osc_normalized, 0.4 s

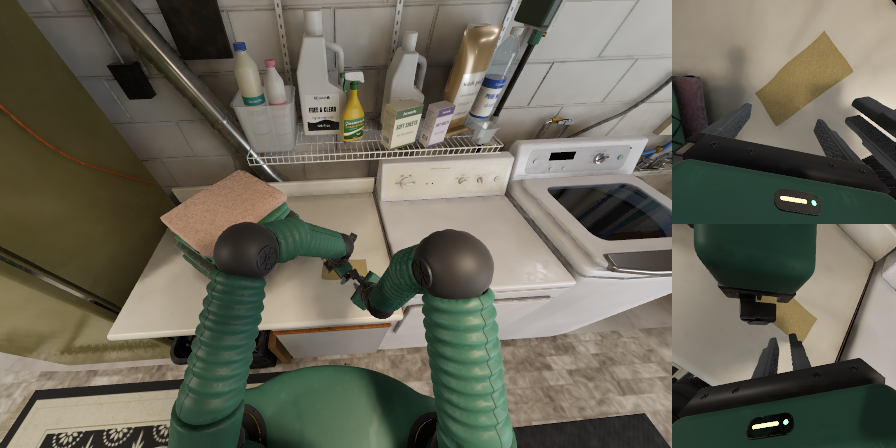R 493 -86 74, 61 14 -78, 69 -57 44, 20. L 542 10 80, 27 11 -96, -71 -65 -28, 108. Base. Head 2 49. Camera 112 -26 838, 66 3 -75, 3 -100 -2

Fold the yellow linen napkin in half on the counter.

[-0.028, 0.107, -0.030, 0.274, -0.078, -0.319, 0.63, 0.075, -0.092, -0.025, -0.098, 0.088, 0.412, -0.96, 0.000, 0.000, 0.000, 0.000, 0.000]
